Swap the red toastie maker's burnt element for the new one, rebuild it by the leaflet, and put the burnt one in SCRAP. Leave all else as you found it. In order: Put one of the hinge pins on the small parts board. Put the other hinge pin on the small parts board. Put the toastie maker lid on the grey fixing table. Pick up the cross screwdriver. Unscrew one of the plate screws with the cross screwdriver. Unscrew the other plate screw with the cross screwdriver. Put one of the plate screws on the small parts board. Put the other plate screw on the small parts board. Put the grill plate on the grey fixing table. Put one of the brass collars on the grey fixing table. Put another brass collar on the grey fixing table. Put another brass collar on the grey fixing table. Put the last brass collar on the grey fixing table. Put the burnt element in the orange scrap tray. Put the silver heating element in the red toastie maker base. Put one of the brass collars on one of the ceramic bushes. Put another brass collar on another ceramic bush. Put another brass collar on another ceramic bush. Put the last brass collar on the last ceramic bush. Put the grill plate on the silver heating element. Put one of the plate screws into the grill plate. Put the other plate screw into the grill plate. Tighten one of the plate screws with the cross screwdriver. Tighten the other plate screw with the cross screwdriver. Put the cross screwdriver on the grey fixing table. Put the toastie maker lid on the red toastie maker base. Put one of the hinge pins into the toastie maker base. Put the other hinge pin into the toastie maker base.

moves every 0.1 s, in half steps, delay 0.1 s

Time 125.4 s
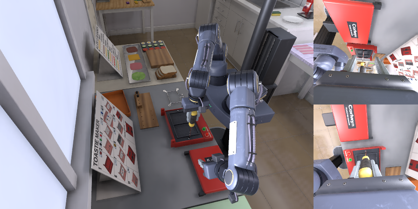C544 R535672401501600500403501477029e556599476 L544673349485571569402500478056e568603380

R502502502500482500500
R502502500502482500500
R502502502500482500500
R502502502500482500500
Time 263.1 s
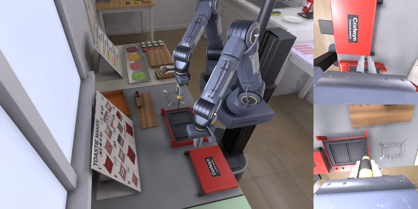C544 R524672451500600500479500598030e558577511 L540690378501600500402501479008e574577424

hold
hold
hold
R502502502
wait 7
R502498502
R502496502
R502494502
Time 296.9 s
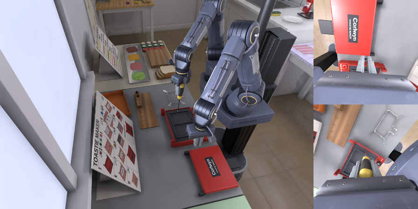C544 R524672451499600500567501574030e564576508 L540690378501600500402501479008e574577424

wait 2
R502504502
hold
R502506502
hold
R500506502500488498500
R502506502500464500500
R502506502500446500500
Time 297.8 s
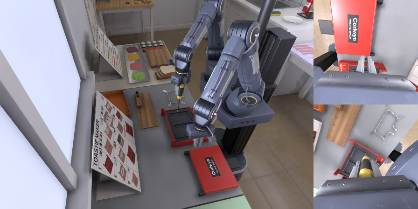C544 R524672451499600500563500578030e563576508 L540690378501600500402501479008e574577424

R502506502500438500500
R504506503500438500500
R504506503500438500500
R504506503500436500500
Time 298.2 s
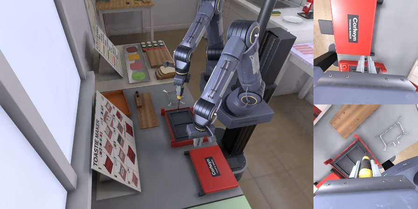C544 R524672451498600500525501597030e560577511 L540690378501600500402501479008e574577424

R500506502500438498500
R500506502500438498500
R500506502500438498500
R502506502500438500500
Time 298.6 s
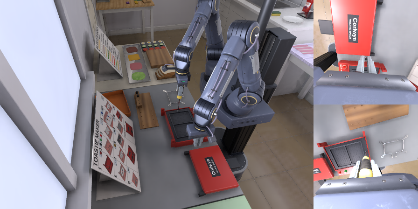C544 R524672450499600500481500598030e557577513 L540690378501600500402501479008e574577424

R502506502500438500500
R502506502500438500500
R502506502500438500500
R502506502500438500500
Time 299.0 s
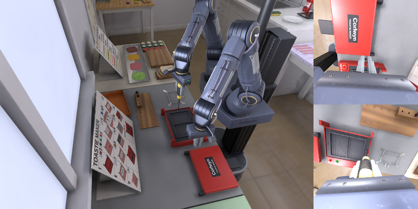C544 R524672451500600499442500581030e553578515 L540690378501600500402501479008e574577424

R501508506498440500500
R501506506498438500500
R501506504500436500500
R502508500502438500500
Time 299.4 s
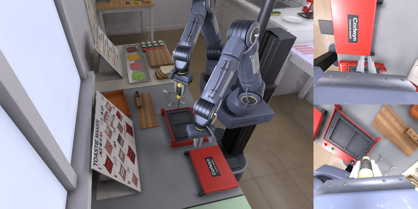C544 R524672451500600498413501549030e551579517 L540690378501600500402501479008e574577424

R501508504500438500500
R502506502500438500500
R501506504500438500500
R501506504500438500500
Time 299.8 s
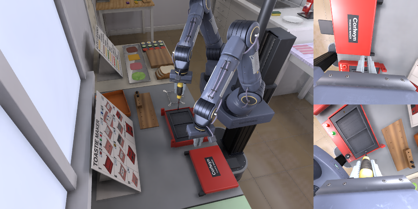C544 R524672451501600499400501508030e547581518 L540690378501600500402501479008e574577424

R501508504500438500500
R501506504500438500500
R501506504500438500500
R501506504500438500500
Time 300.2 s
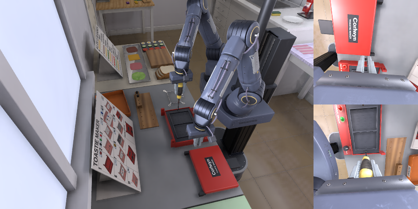C544 R524672451501600499406501465030e544582520 L540690378501600500402501479008e574577424

R503508505500438502500
R501508504500438500500
R501506504500438500500
R502506500502438500500
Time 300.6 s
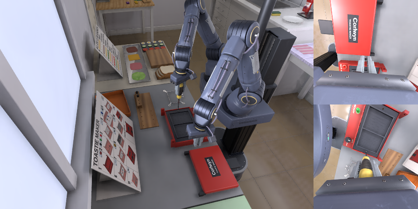C544 R524672451501600499429500429030e541584522 L540690378501600500402501479008e574577424

R502508500502436500500
R501508504500438500500
R501506506498438500500
R501506504500438500500
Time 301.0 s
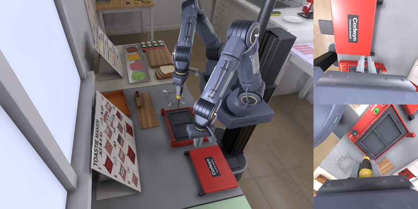C544 R524672451501600500466500406030e539586523 L540690378501600500402501479008e574577424

R501506504500438500500
R501508504500438500500
R501508504500438500500
R502506502502440500500
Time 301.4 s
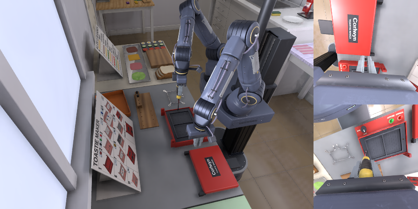C544 R524672452500600500509500400030e536588524 L540690378501600500402501479008e574577424

R502506502502440500500
R501506504500438500500
R499506504500436498500
R497508504500438498500
